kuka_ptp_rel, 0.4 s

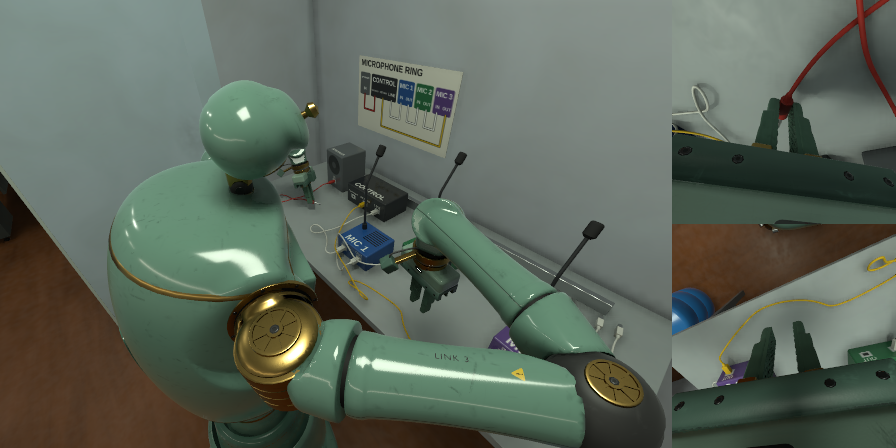R joints 108 42 -91 128 133 -109 117, 378 -144 993, 0 1 -100, -8 100 1, 22. L joints 40 97 -57 93 131 -67 -31, 373 544 852, 13 -25 -96, 62 77 -11, 12. Torso joints 283. Base. Camera 62 -452 1507, 31 74 -60, 92 -40 -2

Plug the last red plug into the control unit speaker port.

R: PTP_REL {A1 2.30, A2 19.10, A3 -0.79, A4 5.80, A5 2.35, A6 -3.14, A7 1.17}
L: PTP_REL {A1 -0.76, A2 0.04, A3 3.37, A4 5.65, A5 -9.98, A6 4.19, A7 37.57}
L: GRIP(0.0)
SET_torso({t1 -3.4})
